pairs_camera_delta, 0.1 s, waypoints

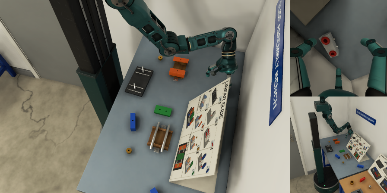R 388 -89 1268, 7 54 84, -12 -83 54, 128, tips 0 -72 152, 63 36 152, -62 36 152. Base. Camera 1128, -6 -54 -84

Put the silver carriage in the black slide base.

position x=-6 y=+15 z=-2 rotation rx=+0.6 ry=+4.2 rz=+6.4 grip=+1 thumb thumb_x=+0 thumb_y=+0 thumb_z=+0 index index_x=+0 index_y=+0 index_z=+0 middle middle_x=+0 middle_y=+0 middle_z=+0 | base forward=+0 left=+0 turn_left=+0.0
